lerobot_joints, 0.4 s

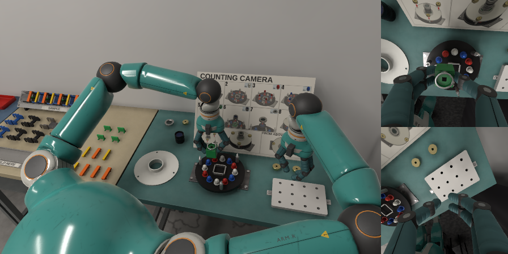R joints 121 85 -75 100 -74 97 -36, 513 -301 136, 0 0 -100, -18 -98 0, 13, tips 0 -15 146, 12 15 146, -12 15 147. L joints 142 37 -93 86 -64 82 4, 490 -38 120, 1 1 -100, 34 -94 0, 28, tips 0 23 145, 12 -23 147, -12 -23 147. Torso joints 359. Base. Camera -59 -406 789, 59 48 -65, 57 -82 -9
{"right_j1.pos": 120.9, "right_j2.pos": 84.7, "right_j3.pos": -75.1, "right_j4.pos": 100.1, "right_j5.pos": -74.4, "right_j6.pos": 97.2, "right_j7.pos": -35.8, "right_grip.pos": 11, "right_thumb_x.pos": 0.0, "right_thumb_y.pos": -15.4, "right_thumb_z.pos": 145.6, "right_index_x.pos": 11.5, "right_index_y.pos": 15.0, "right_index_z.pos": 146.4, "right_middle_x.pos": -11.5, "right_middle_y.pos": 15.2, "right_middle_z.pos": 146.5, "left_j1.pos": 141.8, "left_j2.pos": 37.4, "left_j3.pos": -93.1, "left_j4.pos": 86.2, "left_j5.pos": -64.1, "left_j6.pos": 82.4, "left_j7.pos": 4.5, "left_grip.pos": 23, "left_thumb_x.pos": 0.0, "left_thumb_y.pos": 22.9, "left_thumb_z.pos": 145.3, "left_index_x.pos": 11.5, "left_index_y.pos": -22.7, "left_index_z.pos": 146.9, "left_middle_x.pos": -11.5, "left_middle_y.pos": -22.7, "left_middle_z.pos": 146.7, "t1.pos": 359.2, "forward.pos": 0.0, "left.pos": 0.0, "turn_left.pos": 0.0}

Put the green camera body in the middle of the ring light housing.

{"right_j1.pos": 120.8, "right_j2.pos": 84.8, "right_j3.pos": -75.0, "right_j4.pos": 100.1, "right_j5.pos": -74.4, "right_j6.pos": 97.1, "right_j7.pos": -35.9, "right_grip.pos": 11, "right_thumb_x.pos": 0.0, "right_thumb_y.pos": -15.9, "right_thumb_z.pos": 145.8, "right_index_x.pos": 11.5, "right_index_y.pos": 14.8, "right_index_z.pos": 146.4, "right_middle_x.pos": -11.5, "right_middle_y.pos": 15.1, "right_middle_z.pos": 146.9, "left_j1.pos": 139.7, "left_j2.pos": 32.2, "left_j3.pos": -93.6, "left_j4.pos": 85.1, "left_j5.pos": -66.1, "left_j6.pos": 79.2, "left_j7.pos": 7.8, "left_grip.pos": 11, "left_thumb_x.pos": 0.0, "left_thumb_y.pos": 6.3, "left_thumb_z.pos": 139.5, "left_index_x.pos": 11.5, "left_index_y.pos": -8.8, "left_index_z.pos": 143.0, "left_middle_x.pos": -11.5, "left_middle_y.pos": -8.9, "left_middle_z.pos": 142.7, "t1.pos": 359.2, "forward.pos": 0.0, "left.pos": 0.0, "turn_left.pos": 0.0}
